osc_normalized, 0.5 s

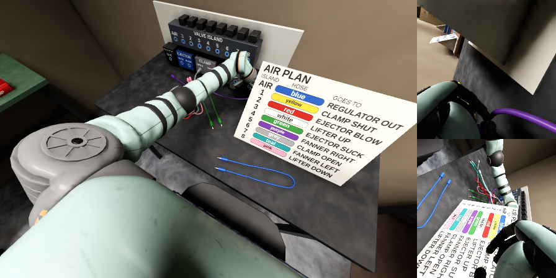R 362 -272 292, 34 -9 -94, 25 97 0, 13, tips 14 22 90, 14 58 91, 5 36 62. L 659 106 45, 41 -2 -91, 4 100 0, 0, tips 16 -30 90, 16 -45 91, 6 -38 53. Base. Head 30 56. Camera 97 35 540, 41 28 -87, 50 -87 -4

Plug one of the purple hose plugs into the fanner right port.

[0.000, 0.000, 0.000, 0.000, 0.000, 0.000, 0.68, 0.000, 0.000, 0.000, 0.000, 0.000, 0.000, 0.000, 0.000, 0.000, -0.018, 0.003, 0.000, 0.000, 0.000, 0.000, 0.99, -0.007, 0.024, 0.014, -0.007, -0.020, 0.014, 0.000, 0.000, 0.013, 0.000, 0.000, 0.000, 0.000, 0.000]
